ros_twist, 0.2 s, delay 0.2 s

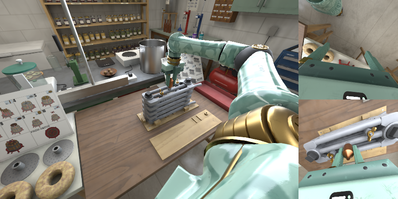R 438 -551 227, 0 1 -100, -35 -94 -1, 29. L 298 399 289, -1 -1 -100, -1 100 -1, 110. Base. Head -46 40. Camera 135 -61 583, 53 -55 -65, -72 -69 0

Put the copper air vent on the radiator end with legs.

right_twist: {linear: {x: 0.000, y: 0.002, z: 0.000}, angular: {x: -0.01, y: 0.01, z: -2.10}}
right_gripper: {position: 0.000}
left_twist: {linear: {x: 0.000, y: 0.000, z: 0.000}, angular: {x: 0.00, y: 0.00, z: 0.00}}
left_gripper: {position: 0.110}
cmd_vel: {linear: {x: 0.000, y: 0.000}, angular: {z: 0.00}}
head: {pan: 0.00, tilt: 0.00}
